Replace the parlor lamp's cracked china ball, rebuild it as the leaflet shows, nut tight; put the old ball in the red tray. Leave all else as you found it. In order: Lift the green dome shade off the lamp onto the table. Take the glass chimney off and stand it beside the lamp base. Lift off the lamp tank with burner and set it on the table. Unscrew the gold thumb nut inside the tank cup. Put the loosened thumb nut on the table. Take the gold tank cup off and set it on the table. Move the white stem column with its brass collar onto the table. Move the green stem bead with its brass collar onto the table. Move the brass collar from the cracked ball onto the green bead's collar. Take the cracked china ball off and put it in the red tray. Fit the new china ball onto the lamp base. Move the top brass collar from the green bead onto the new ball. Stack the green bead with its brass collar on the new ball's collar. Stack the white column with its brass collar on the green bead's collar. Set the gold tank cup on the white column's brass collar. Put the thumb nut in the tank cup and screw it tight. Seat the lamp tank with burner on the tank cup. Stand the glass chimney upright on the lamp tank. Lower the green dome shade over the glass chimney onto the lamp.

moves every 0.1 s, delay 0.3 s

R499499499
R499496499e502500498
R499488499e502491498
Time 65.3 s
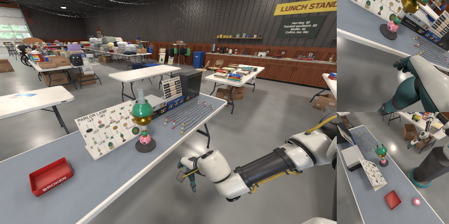C530 R522632338500600500460500592096t515488623i521606624m504606625r487607622l472604602e600542302

R498479499e500480498
R498472499e501475496
R499471499e502476496
R499474499e502476497
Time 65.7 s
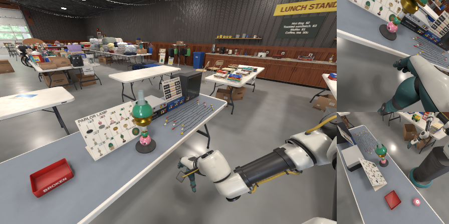C530 R521632338500600500460500592096t515488623i521606624m504606625r487607622l472604602e600543302

R499479500e498476500
R499487500e495478504
R499495500
hold
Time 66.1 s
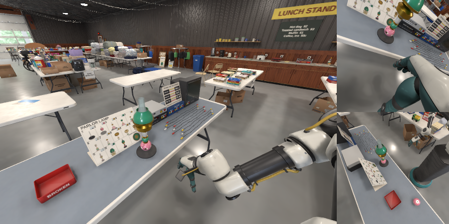C529 R520631340500600500460500592096t515488623i521606624m504606625r487607622l472604602e598542303

hold
hold
hold
B500500501
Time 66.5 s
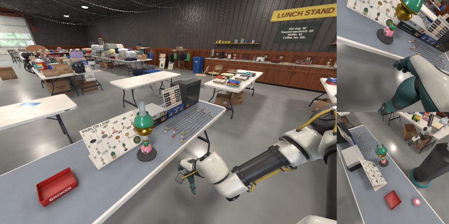C528 R520634341500600500460500592096t515488623i521606624m504606625r487607622l472604602e596540306

B502498507
B505495519
B509492533
B512489545
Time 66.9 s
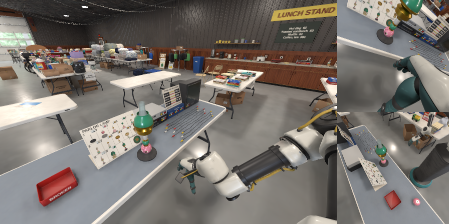C528 R520633341500600500460500592096t515488623i521606624m504606625r487607622l472604602e596540306

B515486556
B518485565
B520484570
B521482575
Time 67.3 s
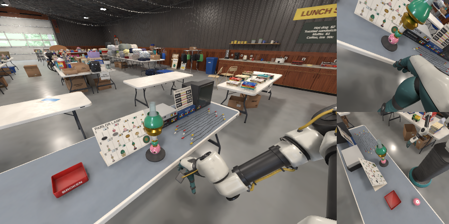C528 R520633342500600500460500592096t515488623i521606624m504606625r487607622l472604602e598540303

B521482576
B520483573
B519484567
B517486560
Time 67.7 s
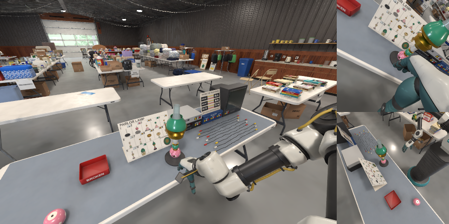C528 R520633341500600500460500592096t515488623i521606624m504606625r487607622l472604602e596540306

B514488552
B510491539
B507494525
B503497512
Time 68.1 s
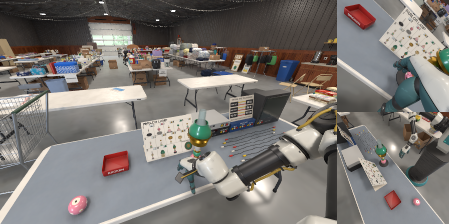C528 R520633341500600500460500592096t515488623i521606624m504606625r487607622l472604602e595540305

hold
hold
hold
hold
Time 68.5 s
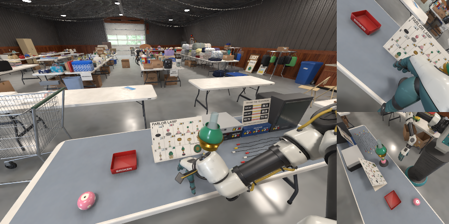C529 R520634340500600500460500592096t515488623i521606624m504606625r487607622l472604602e596540305

R502492508502502499500
R505483517505504498500
R509470526508506496500
R513462532510508495500
